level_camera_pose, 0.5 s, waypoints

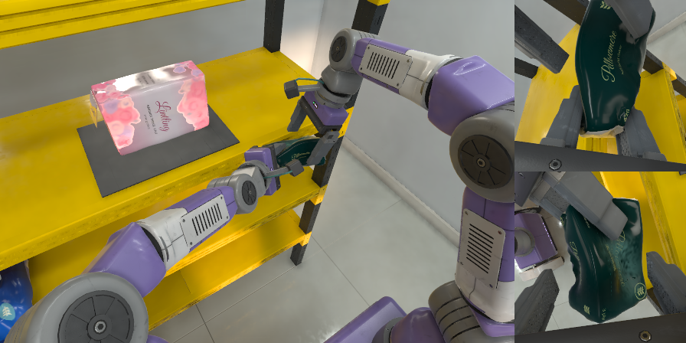R 123 472 503, -26 96 -2, -37 -8 93, 94. L 72 509 494, 45 38 81, 20 84 -51, 35. Camera 1709, 3 75 66, 100 -4 0
R531618376474596498463492593094 L518627373545538581520584449035

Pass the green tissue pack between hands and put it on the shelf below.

R546603377474597499464491593094 L516637373539540583531579447032
